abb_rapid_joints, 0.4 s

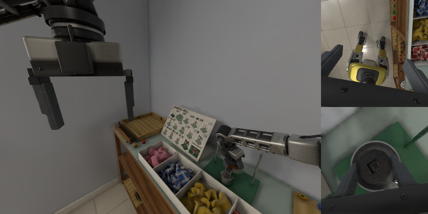R joints 84 66 -101 81 -119 84 112, 455 -541 948, -2 -50 -87, -100 2 1, 57. L joints 123 16 -73 86 -57 115 -97, 340 32 1315, 0 0 -100, 0 -100 0, 110. Torso joints 474. Base. Camera 129 -28 1393, 91 -28 -30, -29 -96 0
T_ROB_R: MoveAbsJ [83.9,66.5,-100.6,80.8,-118.7,83.9,111.6], vmax, fine, tool0;
T_ROB_R: g_MoveTo 56.8;
T_ROB_L: MoveAbsJ [123.4,15.7,-73.4,85.9,-56.5,114.8,-97.4], vmax, fine, tool0;
T_ROB_L: g_MoveTo 110.0;
Set_torso [474.4];
Set_base [0.0,0.0,0.0];

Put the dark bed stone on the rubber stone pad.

T_ROB_R: MoveAbsJ [82.9,66.1,-100.8,80.2,-118.9,82.7,112.1], vmax, fine, tool0;
T_ROB_R: g_MoveTo 46.9;
